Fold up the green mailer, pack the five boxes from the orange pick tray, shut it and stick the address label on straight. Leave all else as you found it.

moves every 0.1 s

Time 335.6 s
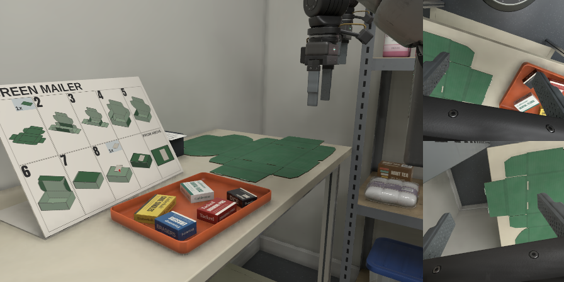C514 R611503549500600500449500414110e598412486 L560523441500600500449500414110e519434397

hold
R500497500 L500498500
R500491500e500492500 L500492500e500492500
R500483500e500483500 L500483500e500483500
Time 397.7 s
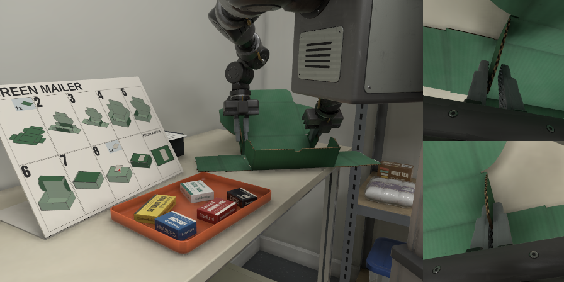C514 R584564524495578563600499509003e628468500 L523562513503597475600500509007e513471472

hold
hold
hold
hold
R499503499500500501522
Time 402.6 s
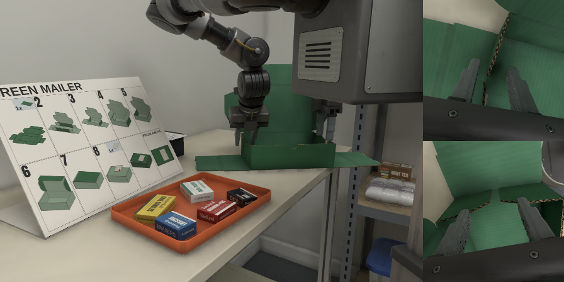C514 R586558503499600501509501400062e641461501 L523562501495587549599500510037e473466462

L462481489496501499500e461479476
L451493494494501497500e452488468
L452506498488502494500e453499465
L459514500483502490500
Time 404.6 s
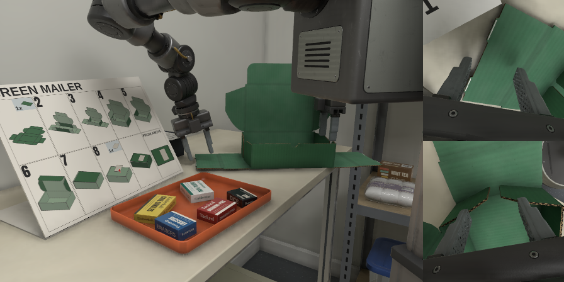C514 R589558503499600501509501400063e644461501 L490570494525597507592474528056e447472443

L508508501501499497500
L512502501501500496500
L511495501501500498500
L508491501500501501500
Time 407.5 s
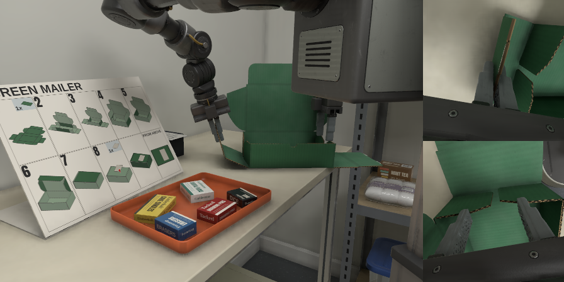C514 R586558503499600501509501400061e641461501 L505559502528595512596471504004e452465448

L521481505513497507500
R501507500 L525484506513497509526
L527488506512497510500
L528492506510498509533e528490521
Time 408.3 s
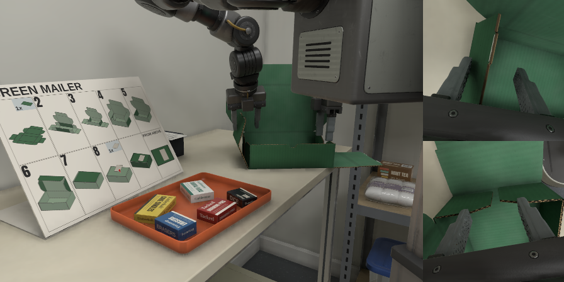C514 R586558503499600501509501400061e641462501 L526550505505591541600492504057e471458460

L531507503
L528508503499500502497
L522509503
L519509502500500500494
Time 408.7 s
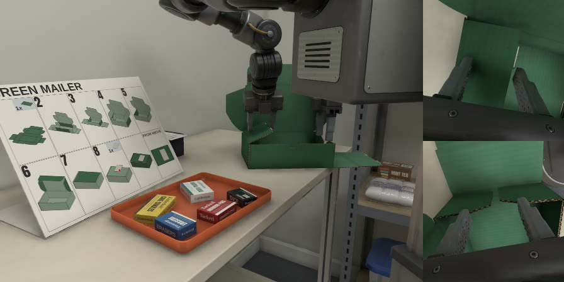C514 R586558503499600501509501400062e641462501 L536552505502591541600496504055e483460466

L512510501
L504511501499500500464
L492510501499500503500
L483506500499500507500
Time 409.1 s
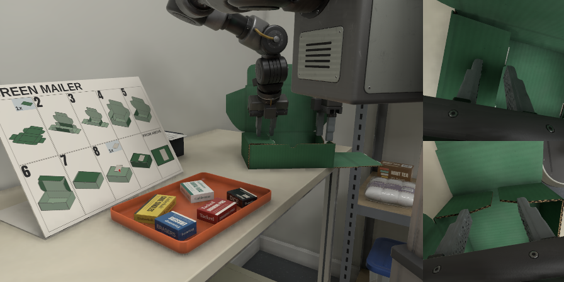C514 R586558503499600501509501400062e641462501 L539556505500591541600498504022e486463467

L484501500499500510500
L488497500499500511530
L487495501499500509500e513488503
L484495500500500506540
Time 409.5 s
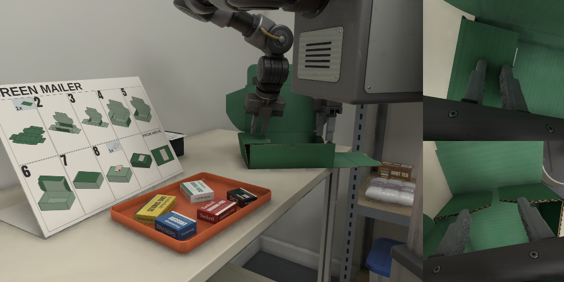C514 R586558503499600501509501400061e641462501 L534555505489591540599510504020e491459469

L482497500500500501540
L483501500500500496529
L487509501500500486500
L494515501501500479492
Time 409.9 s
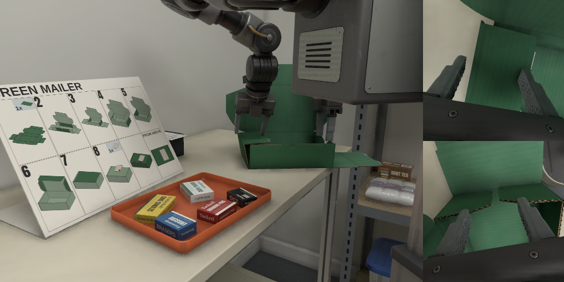C514 R586558503499600501509501400062e641462501 L527555505494591540600504504070e480460465

L501513502501500485500
L508508502500500496482
L510511502499500504500
R503507500499500500500 L508514502499500506487
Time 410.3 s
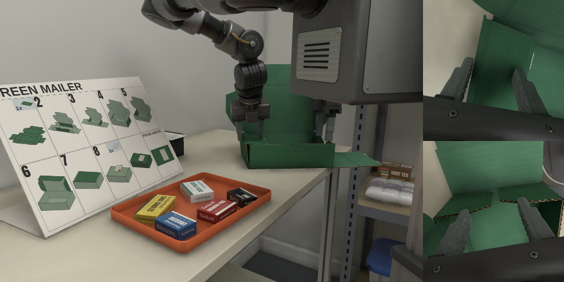C514 R585558503500600501509501400062e641462501 L528559505505591541600492504052e474465463

L501516502500500506500
L496517500500500504479
L492517500499500503500
L494516500
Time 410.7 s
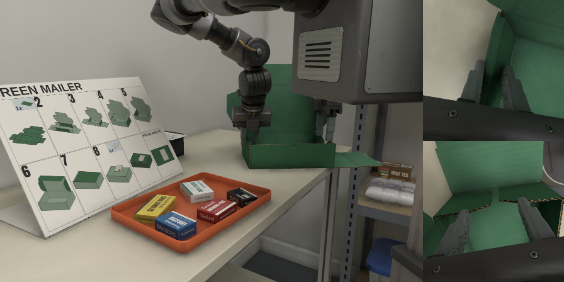C514 R586558503500600501509501400062e640462501 L527564505498591541600500504022e478468464

L496512502
L497507501500500500508
L498505501
R500507500 L500505501
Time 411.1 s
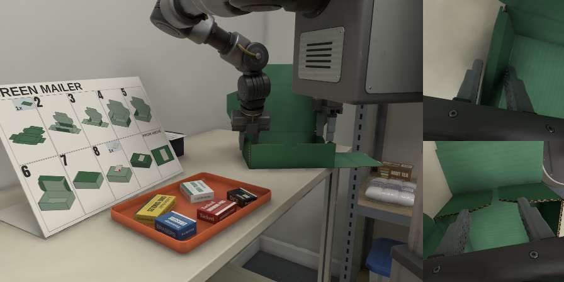C514 R586558503499600501509501400062e641462501 L526567505498591541600500504031e477470464

L502505502
L501508502
L500511502
L498511501500500500483
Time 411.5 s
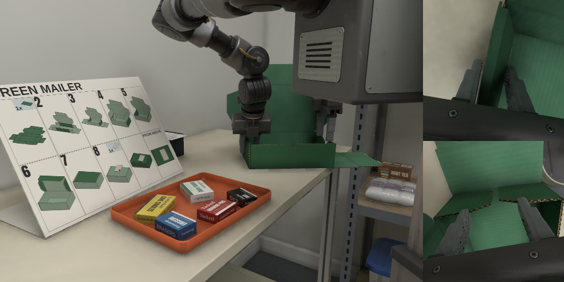C514 R586558503499600501509501400062e640462501 L527569505498591541600500504031e478472464

L496507501
L493502501500500500469
L492502501e498497499
L493502501501499503500
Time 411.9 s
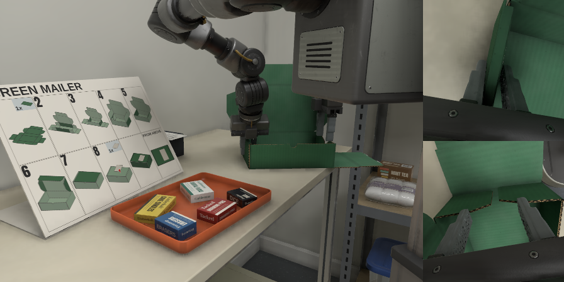C514 R586558503499600501509501400062e640462501 L526570505500591541600498504018e475473463

hold
L498503501500500502500
L499503501
hold
L499503501500500500497
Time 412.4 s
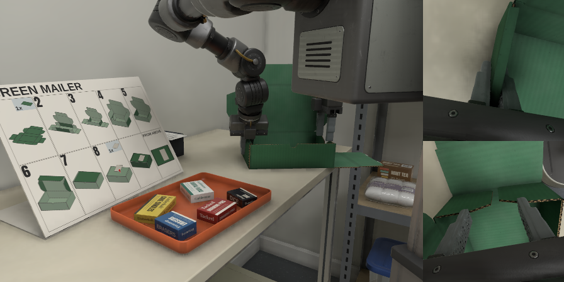C514 R586558503500600501509501400062e640462501 L525570505498591542600500504009e476472463

L499504502500500501500
L500506504500501503500
L499509504500501504508
L499512504500500504500
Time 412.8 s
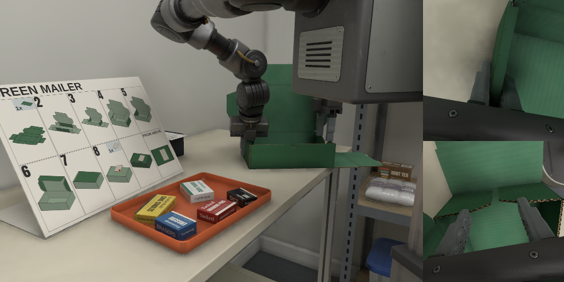C514 R586558503500600501509501400062e640462501 L525571505497590543600502503010e477473464

L499513502
L499513502499500503500
L499514502
L499515502
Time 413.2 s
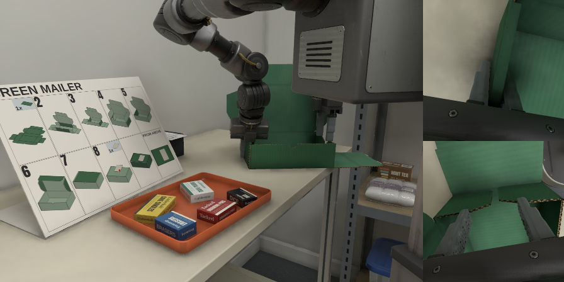C514 R586558503499600501509502400062e640462501 L525573505495591540600504503011e479474464

L499514503501500502505
R500506500 L499513503
R500500500 L499507504504499501500
R500493500 L500502504504499499490
